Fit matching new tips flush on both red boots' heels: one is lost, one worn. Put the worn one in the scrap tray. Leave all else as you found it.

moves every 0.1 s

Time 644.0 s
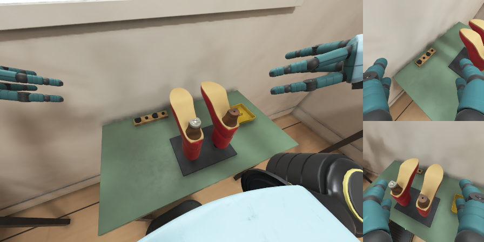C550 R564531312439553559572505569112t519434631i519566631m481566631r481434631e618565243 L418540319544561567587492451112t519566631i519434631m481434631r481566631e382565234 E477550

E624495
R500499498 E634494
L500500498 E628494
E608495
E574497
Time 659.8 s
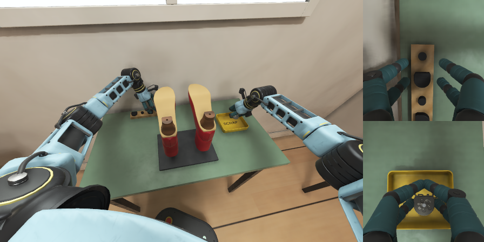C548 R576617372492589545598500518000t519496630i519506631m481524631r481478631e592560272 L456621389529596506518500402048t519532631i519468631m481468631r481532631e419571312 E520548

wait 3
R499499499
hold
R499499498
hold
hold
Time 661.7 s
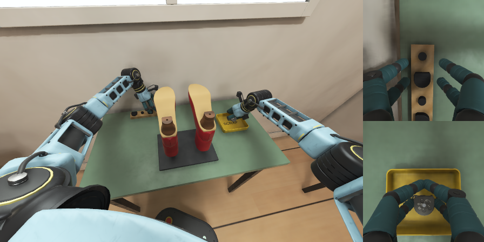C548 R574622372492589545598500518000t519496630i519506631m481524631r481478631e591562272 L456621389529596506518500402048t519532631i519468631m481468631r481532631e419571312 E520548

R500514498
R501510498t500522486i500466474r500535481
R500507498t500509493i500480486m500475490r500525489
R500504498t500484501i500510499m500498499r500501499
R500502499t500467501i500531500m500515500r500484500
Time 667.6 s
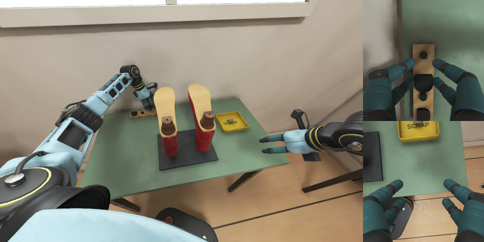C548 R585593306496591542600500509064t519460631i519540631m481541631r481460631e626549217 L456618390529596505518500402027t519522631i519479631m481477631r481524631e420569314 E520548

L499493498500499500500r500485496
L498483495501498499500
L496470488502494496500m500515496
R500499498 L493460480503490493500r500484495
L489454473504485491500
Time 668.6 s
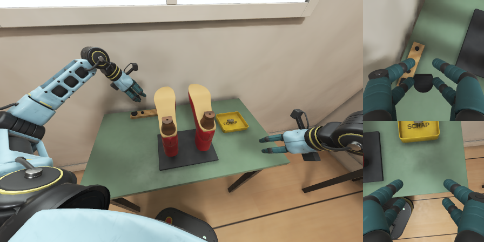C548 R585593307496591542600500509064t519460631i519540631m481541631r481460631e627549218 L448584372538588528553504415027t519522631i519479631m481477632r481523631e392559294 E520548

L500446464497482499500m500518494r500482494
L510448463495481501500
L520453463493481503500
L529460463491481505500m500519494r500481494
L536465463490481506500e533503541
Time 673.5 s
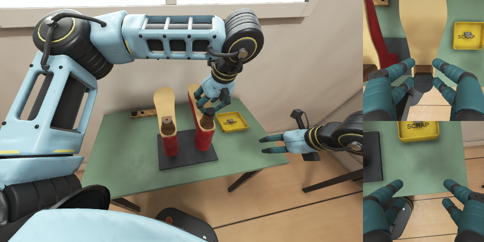C548 R585593307496591542600500509064t519460631i519540631m481541631r481460631e626548218 L524565330495596529598500518027t519522631i519479631m481477631r481523631e451517315 E520548

hold
Lm500530487r500469487
Lr500469486
Lt500495500i500505500m500519494r500481493
L498502499m500506499r500494499
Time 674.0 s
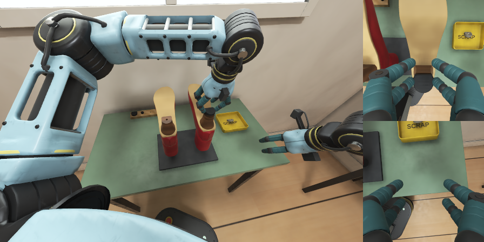C548 R585593307496591542600500509064t519460631i519540631m481541631r481460631e626548218 L524565330495596529598500518025t519521631i519480631m481477631r481523631e451517315 E520548

L498503499t500495500i500506500m500502500r500498500
Lt500495500i500506500m500501500r500499500
L499503499t500495500i500506500
Lt500495500i500506500
Lt500495500i500506500
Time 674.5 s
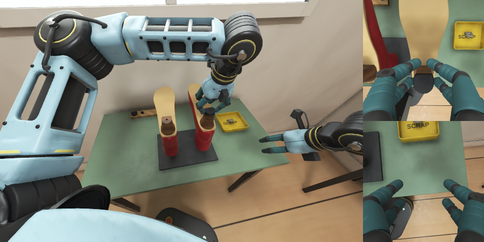C548 R585593307496591542600500509064t519460631i519540631m481541631r481460631e626548218 L524566330495596529598500518008t519512631i519488631m481476632r481525632e451517315 E520548

Lt500495500i500506500
Lt500495500i500506500
Lt500495500
Lt500496498i500508496m500510497r500490497
Lt500488493i500520488m500523491r500477491
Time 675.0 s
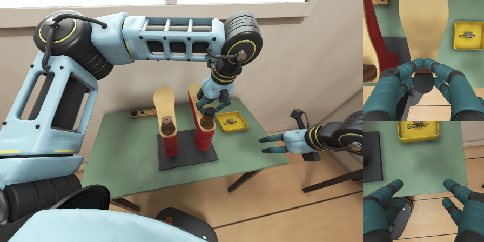C548 R585593306496591542600500509064t519460631i519540631m481541631r481460631e626548218 L524566330495596529598500518000t519507631i519494632m481476632r481525632e451517315 E520548

Lt500481487i500530478m500535483r500465483
Lt500479486i500532475m500539480r500461480
Lm500538480r500462480
L499501499
L499503499
L499505499
L498507499
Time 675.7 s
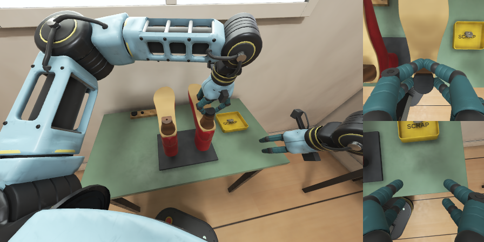C548 R585593307496591542600500509064t519460631i519540631m481541631r481460631e626548218 L524567330495596529598500518000t519505629i519496630m481478631r481523631e451518315 E520548

L498508500
L499508500
L499509500
L499510500
L499511500
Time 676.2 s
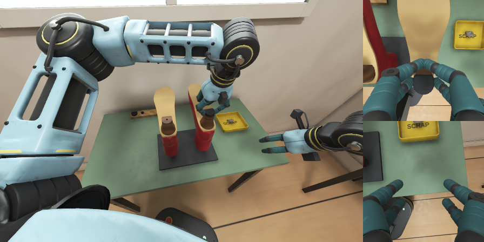C548 R585593307496591542600500509064t519460631i519540631m481541631r481460631e626548218 L524568331495596529598500518000t519505629i519496630m481478631r481523631e451518316 E520548

L499511500
hold
hold
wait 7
L499504500
L499500499
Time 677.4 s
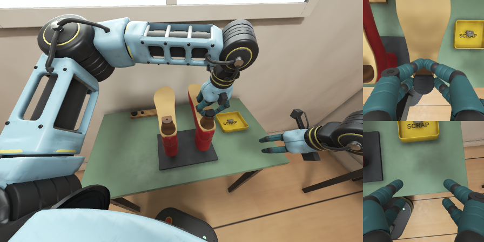C548 R585593307496591542600500509064t519460631i519540631m481541631r481460631e626548218 L524569330495596528598500518000t519505629i519496630m481478631r481523631e451519316 E520548

L499498499
L499497499
hold
hold
hold
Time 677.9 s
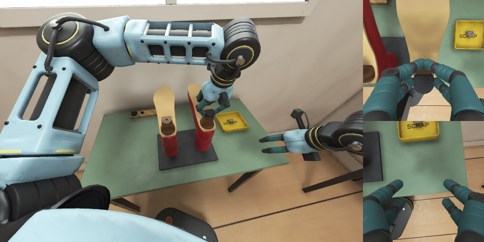C548 R585593306496591542600500509064t519460631i519540631m481541631r481460631e626548217 L524568330495596529598500518000t519505629i519496630m481478631r481523631e451518315 E520548

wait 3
L498499499i500531476
L498500499t500489493i500521485m500529487r500471487
Lt500514501i500492499m500504498r500495498
L499500499t500531503i500464502m500481501r500518501
Lt500535502m500476500r500523500
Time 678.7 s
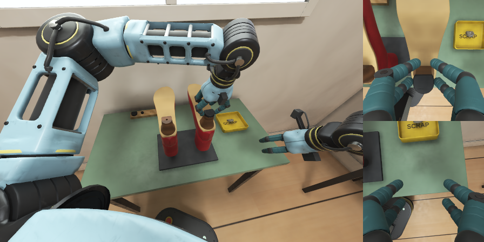C548 R585593306496591542600500509064t519460631i519540631m481541631r481460631e626548217 L524568330495596529598500518014t519518631i519488630m481475631r481526631e450518315 E520548

Lt500527501i500466501m500476500r500524500
Lt500514499i500482499m500488499r500512499
Lm500496500r500503500
L499499499
L498497500t500494500i500505500m500506500r500494500
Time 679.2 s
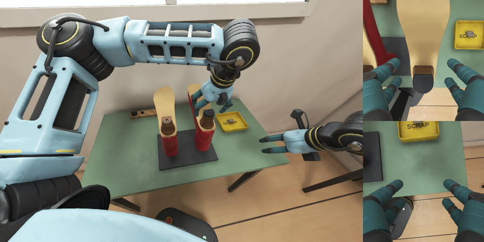C548 R585593306496591542600500509064t519460631i519540631m481541631r481460631e626548217 L524568330495596529598500518074t519546631i519455631m481454631r481546631e451518315 E520548

L494490504t500488500i500511500m500512500r500489500
L487482510501499500500t500488500i500511500r500489500
L476478521503499499500t500499500i500501500m500501500r500499500
L466479530505499499500t500492498i500512498m500512498r500488498
L458482538505498499500t500497500i500504500m500505500r500495500
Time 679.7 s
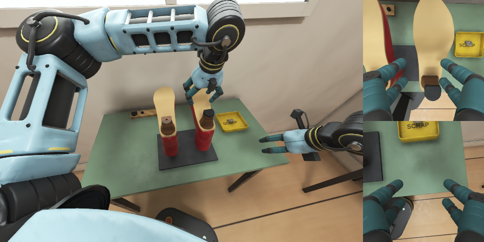C548 R585593307496591542600500509064t519460631i519540631m481541631r481460631e626548218 L515561339495595532598498519049t519532630i519468631m481467631r481533631e444517315 E520548

L453486542506498499500t500490499i500514498m500514498r500486498
L451489543506498498500t500501500i500499500m500500501r500501500
L450492543505498498500t500502500r500502500e461507494
L449495543505498498500m500495501
L448498542504498499500
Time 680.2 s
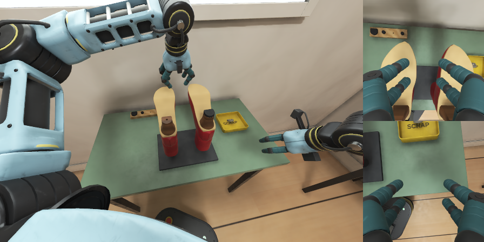C548 R585593306496591542600500509064t519460631i519540631m481541631r481460631e626548217 L494557358498592539597493522046t519532631i519469631m481469631r481531631e426520313 E520548

L448500541504498499500
L447504539
L446508537502498500500
L446514535
L447523530
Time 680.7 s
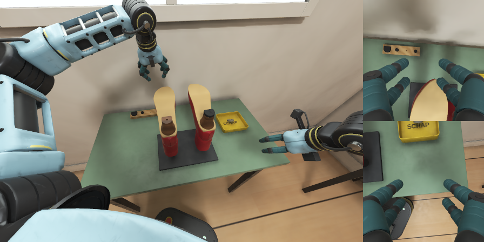C548 R585593306496591542600500509064t519460631i519540631m481541631r481460631e626548217 L470560376498591541597492524047t519532631i519469631m481468631r481531631e412527309 E520548

L449531526e476518490
L455542518501501502500e478518490
L460549512502501503500
L465554507502502504500
L466555504501502504500
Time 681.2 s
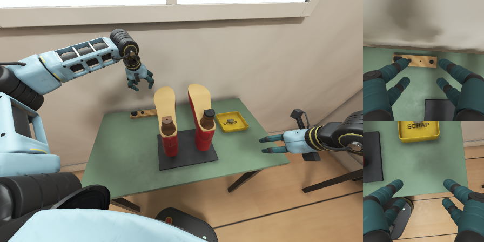C548 R585593306496591542600500509064t519460631i519540631m481541631r481460631e626548217 L452578383496590542597494522047t519532631i519469631m481468631r481531631e402536305 E520548

L465555504500502503500
L463554505500502503500
L461552506500502502500
L460551507500502502500
L462548507
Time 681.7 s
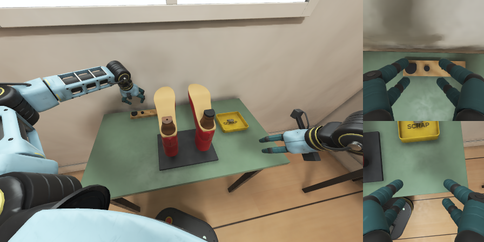C548 R585593306496591542600500509064t519460631i519540631m481541631r481460631e626548217 L436603386493590542598498519047t519532631i519469631m481468631r481531631e396544300 E520548

L466545507499501501500
L475539505
L484531503e504503503
L493518501
L497507500
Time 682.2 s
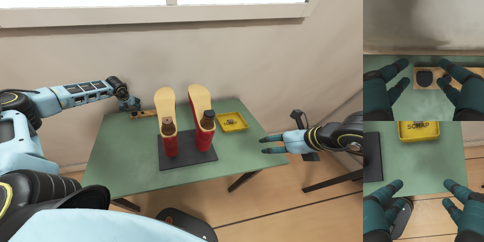C548 R585593306496591542600500509064t519460631i519540631m481541631r481460631e626549217 L425621388493591541598500518047t519532631i519469631m481468631r481531631e396548300 E520548

hold
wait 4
L502498499
L502498498
hold
hold
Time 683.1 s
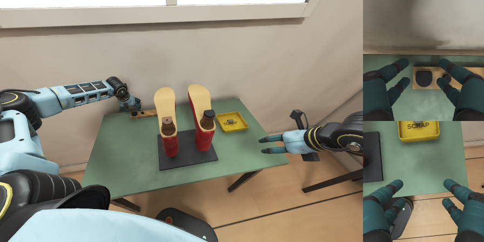C548 R585593307496591542600500509064t519460631i519540631m481541631r481460631e626549217 L425620388493591541598500518047t519532631i519469631m481468631r481531631e396548300 E520548

hold
L499505501500501501500m500501499
L499511502t500496500i500506500m500507499r500494500
L499513501501501501500t500500501i500501500m500501500r500500501
L500512500t500495500i500508499m500508499r500492499
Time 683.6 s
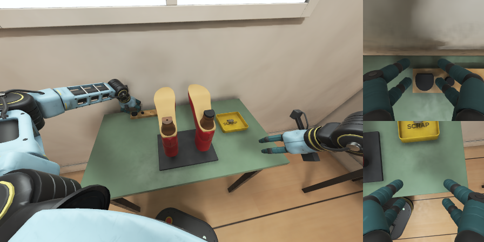C548 R585593306496591542600500509064t519460631i519540631m481541631r481460631e626548217 L425624389492591542598501517043t519530631i519471631m481471631r481529631e397549301 E520548

L500507499i500504500m500504500r500496500
L500503499t500495500i500504500m500504500r500495500
L500501499t500498500i500503500m500503500r500497500
Lt500496499i500507499m500507499r500492499
Lt500494498i500508498m500508498r500491498
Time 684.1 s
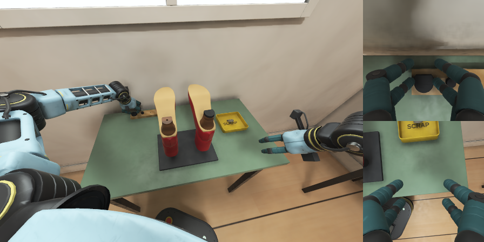C548 R585593307496591542600500509064t519460631i519540631m481541631r481460631e626548217 L425626389492590542599500517029t519524630i519479630m481478630r481523631e397549302 E520548

Lt500495499i500507498m500507498
Li500504499r500492498
Lt500503502i500495502m500498501r500500501
hold
Li500494502
